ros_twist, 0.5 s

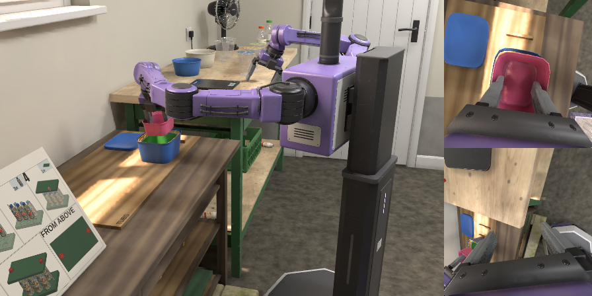R 438 -248 985, 41 9 -91, -69 -62 -38, 94. L 625 164 891, 12 -35 -93, -95 -32 0, 59. Base. Camera -513 1414 1411, 53 -77 -35, -83 -56 -1

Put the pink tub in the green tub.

right_twist: {linear: {x: 0.000, y: 0.000, z: 0.000}, angular: {x: 0.00, y: 0.00, z: 0.00}}
right_gripper: {position: 0.094}
left_twist: {linear: {x: 0.005, y: -0.005, z: -0.118}, angular: {x: 0.19, y: -0.03, z: 0.00}}
left_gripper: {position: 0.062}
cmd_vel: {linear: {x: 0.000, y: 0.000}, angular: {z: 0.000}}
